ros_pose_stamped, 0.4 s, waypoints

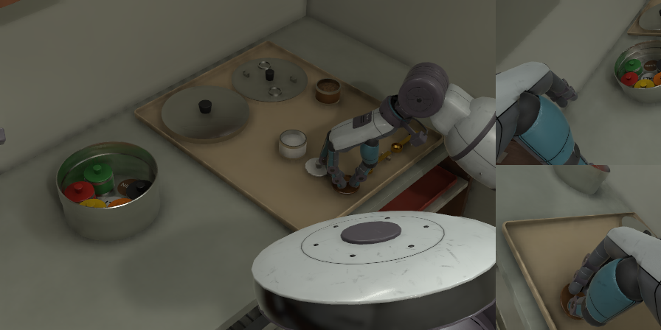R 415 -559 32, 0 0 -100, 94 34 0, 7, tips 21 46 153, 30 70 154, 6 75 154. L 806 6 264, 0 1 -100, -71 70 0, 119, tips 21 14 152, 30 -130 154, 6 -130 154. Base. Camera 23 497 1047, 38 -64 -66, -86 -51 0
right_pose: {position: {x: 0.4146, y: -0.5586, z: 0.0324}, orientation: {x: 0.576, y: 0.818, z: 0.000, w: 0.001}}
right_gripper: {position: 0.0066}
right_thumb: {thumb_x: 0.0215, thumb_y: 0.0455, thumb_z: 0.1527}
right_index: {index_x: 0.0301, index_y: 0.0695, index_z: 0.1543}
right_middle: {middle_x: 0.0059, middle_y: 0.0754, middle_z: 0.1544}
left_pose: {position: {x: 0.8061, y: 0.0062, z: 0.2639}, orientation: {x: -0.385, y: 0.923, z: 0.002, w: 0.001}}
left_gripper: {position: 0.1190}
left_thumb: {thumb_x: 0.0214, thumb_y: 0.0135, thumb_z: 0.1519}
left_index: {index_x: 0.0299, index_y: -0.1296, index_z: 0.1536}
left_middle: {middle_x: 0.0058, middle_y: -0.1301, middle_z: 0.1545}
base: {forward: 0.0000, left: 0.0000, turn_left: 0.000}

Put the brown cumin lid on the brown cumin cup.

right_pose: {position: {x: 0.4146, y: -0.5586, z: 0.0405}, orientation: {x: 0.576, y: 0.817, z: 0.000, w: 0.001}}
right_gripper: {position: 0.0000}
right_thumb: {thumb_x: 0.0223, thumb_y: 0.0529, thumb_z: 0.1507}
right_index: {index_x: 0.0301, index_y: 0.0663, index_z: 0.1531}
right_middle: {middle_x: 0.0060, middle_y: 0.0713, middle_z: 0.1528}
left_pose: {position: {x: 0.8060, y: 0.0062, z: 0.2640}, orientation: {x: -0.385, y: 0.923, z: 0.002, w: 0.001}}
base: {forward: 0.0000, left: -0.0002, turn_left: 0.000}
